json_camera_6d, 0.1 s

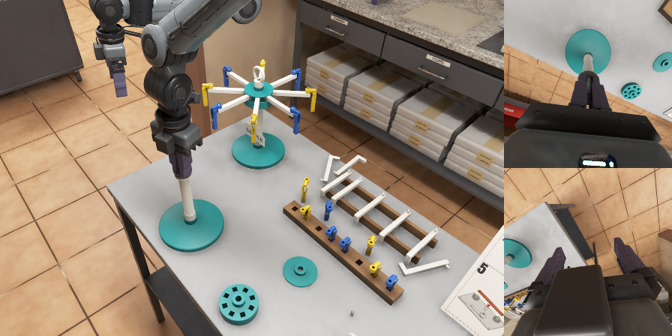R -369 -235 1094, -8 75 65, -39 -63 67, 94. L -154 1 873, 0 73 68, 85 36 -39, 11. Base. Camera 1594, 0 -73 -68
{"right": {"position": [-0.369, -0.235, 1.094], "rotation": [-0.916, 0.200, -0.348, -0.393, -0.626, 0.673], "gripper": 0.094}, "left": {"position": [-0.154, 0.001, 0.873], "rotation": [0.534, -0.578, 0.617, 0.845, 0.362, -0.392], "gripper": 0.011}, "base": [0.000, 0.000, 0.000]}

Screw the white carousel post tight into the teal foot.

{"right": {"position": [-0.369, -0.235, 1.094], "rotation": [-0.916, 0.200, -0.348, -0.393, -0.626, 0.673], "gripper": 0.094}, "left": {"position": [-0.154, 0.002, 0.874], "rotation": [0.546, -0.573, 0.611, 0.838, 0.371, -0.401], "gripper": 0.026}, "base": [0.000, 0.000, 0.000]}
